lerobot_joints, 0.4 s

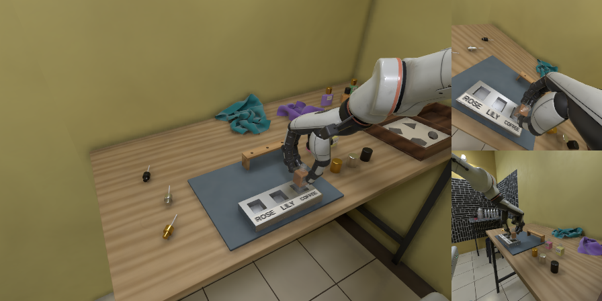R joints 10 -17 139 15 26 -38, 492 -25 90, 1 0 -100, 100 5 1, 29, tips 21 42 177, 33 93 178, 9 93 178, -14 60 80, -31 60 72. Torso joints 417. Camera 112 348 513, 75 -33 -58, -42 -91 -3
{"j1.pos": 10.4, "j2.pos": -16.7, "j3.pos": 139.0, "j4.pos": 15.2, "j5.pos": 26.2, "j6.pos": -37.5, "grip.pos": 22, "thumb_x.pos": 21.3, "thumb_y.pos": 41.9, "thumb_z.pos": 176.7, "index_x.pos": 33.3, "index_y.pos": 92.6, "index_z.pos": 177.6, "middle_x.pos": 9.2, "middle_y.pos": 92.7, "middle_z.pos": 177.6, "ring_x.pos": -14.0, "ring_y.pos": 60.0, "ring_z.pos": 79.5, "little_x.pos": -31.2, "little_y.pos": 59.7, "little_z.pos": 72.3, "t1.pos": 416.5}

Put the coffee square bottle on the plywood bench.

{"j1.pos": 10.4, "j2.pos": -16.9, "j3.pos": 138.4, "j4.pos": 14.1, "j5.pos": 27.2, "j6.pos": -37.0, "grip.pos": 11, "thumb_x.pos": 22.5, "thumb_y.pos": 52.3, "thumb_z.pos": 173.8, "index_x.pos": 32.6, "index_y.pos": 87.3, "index_z.pos": 176.2, "middle_x.pos": 9.0, "middle_y.pos": 87.3, "middle_z.pos": 175.8, "ring_x.pos": -14.2, "ring_y.pos": 60.3, "ring_z.pos": 79.1, "little_x.pos": -30.7, "little_y.pos": 59.7, "little_z.pos": 72.4, "t1.pos": 416.6}
